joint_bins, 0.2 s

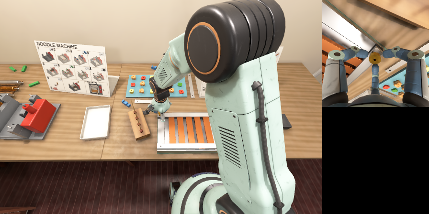R joints -27 34 113 -4 30 20, 406 211 47, 0 0 -100, 98 18 0, 37, tips 0 -26 133, 23 13 132, -23 13 133. Torso joints 321. Base. Head 0 57. Camera 38 210 696, 54 0 -84, 0 -100 0

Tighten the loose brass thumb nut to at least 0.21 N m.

128 128 128 128 128 44 67 128 128 128 128 128 128 128 128 128 128 128 128 128 128 128
